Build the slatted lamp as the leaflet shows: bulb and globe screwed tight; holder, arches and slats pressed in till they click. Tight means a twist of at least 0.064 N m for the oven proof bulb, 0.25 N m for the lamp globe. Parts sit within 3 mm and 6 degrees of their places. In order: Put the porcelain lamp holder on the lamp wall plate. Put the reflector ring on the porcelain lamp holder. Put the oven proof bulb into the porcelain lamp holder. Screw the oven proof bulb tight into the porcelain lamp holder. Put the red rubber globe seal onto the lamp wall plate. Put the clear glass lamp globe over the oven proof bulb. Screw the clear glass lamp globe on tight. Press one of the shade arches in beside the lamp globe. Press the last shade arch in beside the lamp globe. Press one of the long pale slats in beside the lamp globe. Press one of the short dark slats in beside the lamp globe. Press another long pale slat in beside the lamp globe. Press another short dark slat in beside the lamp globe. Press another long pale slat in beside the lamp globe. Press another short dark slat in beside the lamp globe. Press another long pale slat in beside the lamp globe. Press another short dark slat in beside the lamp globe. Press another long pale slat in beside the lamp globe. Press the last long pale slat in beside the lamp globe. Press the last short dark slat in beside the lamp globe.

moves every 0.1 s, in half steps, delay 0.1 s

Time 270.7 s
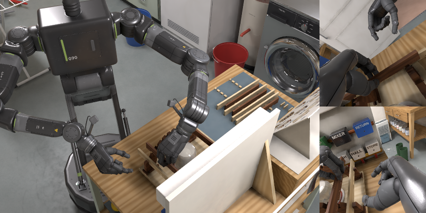C547 R466773440580557518522500402030t515516624i515578626m507544574r490540566l479539560e345736471 L501775443492599494574510566003t515461624i523443625m506443625r490457556l478458550e530739536

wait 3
L498496504
hold
L498496504
hold
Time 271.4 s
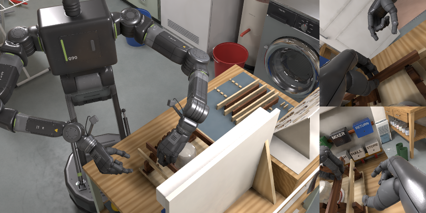C547 R466773440580557518522500402030t515516624i515578626m507544574r490540566l479539560e345736471 L501774443492599494574510566003t515461624i523443625m506443625r490457556l478458550e531739537

hold
L498500504502500499500
L499502505503500498500
L499506505502500496500
L498506504e501494497
L497510502
